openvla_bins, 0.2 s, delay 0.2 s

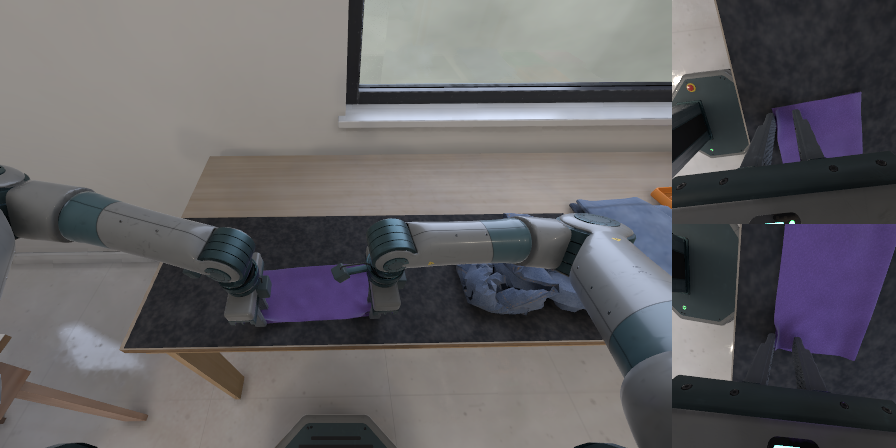R 89 195 660, 0 62 78, -5 -78 62, 28. L -173 209 647, 0 62 78, -4 -78 62, 28. Base. Head 0 49. Camera 648, 0 -66 -75

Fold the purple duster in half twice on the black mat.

129 132 125 126 128 128 56 129 132 125 125 127 129 57 128 128 128 128 128
